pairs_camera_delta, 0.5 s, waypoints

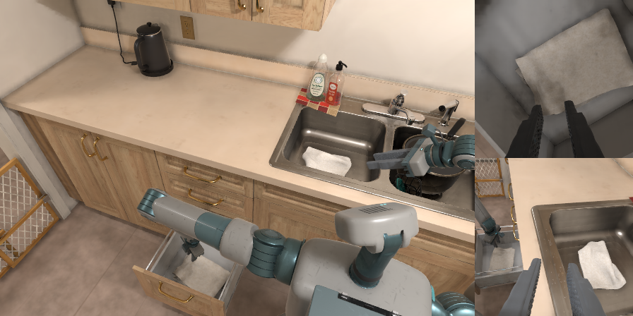R 428 10 1029, -56 9 82, 67 -54 51, 36. L -223 477 1615, -13 62 77, 60 67 -44, 30. Camera 1834, -2 -70 -71

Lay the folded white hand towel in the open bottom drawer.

R: position x=+0 y=+0 z=+0 | L: position x=-9 y=+14 z=+80 rotation rx=+1.2 ry=+21.0 rz=+31.6
